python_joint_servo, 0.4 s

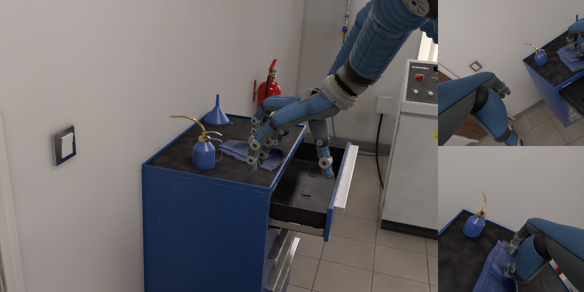R joints 132 -2 -27 109 -14 32 32, 769 -540 232, 31 -13 -94, 87 -36 33, 30, tips 26 47 198, 37 103 199, 7 103 200, -22 103 194. L joints 137 2 58 108 90 58 -77, 592 -99 339, 0 0 -100, -100 0 0, 154, tips 26 17 196, 37 -167 198, 7 -168 200, -22 -169 194. Torso joints 334. Camera 411 1042 840, 30 -88 -37, -94 -33 4
right.servo_j([2.302, -0.030, -0.469, 1.907, -0.244, 0.557, 0.554])
right.gripper.move(0.030)
right.move_thumb(0.026, 0.047, 0.198)
right.move_index(0.037, 0.103, 0.199)
right.move_middle(0.007, 0.103, 0.200)
right.move_ring(-0.022, 0.103, 0.194)
left.servo_j([2.389, 0.040, 1.021, 1.881, 1.574, 1.004, -1.349])
left.gripper.move(0.154)
left.move_thumb(0.026, 0.017, 0.196)
left.move_index(0.037, -0.167, 0.198)
left.move_middle(0.007, -0.168, 0.200)
left.move_ring(-0.022, -0.169, 0.194)
torso.move(0.334)

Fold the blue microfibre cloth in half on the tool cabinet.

right.servo_j([2.398, 0.195, -0.319, 1.664, -0.492, 0.096, 0.563])
left.servo_j([2.389, 0.040, 1.020, 1.881, 1.573, 1.004, -1.349])
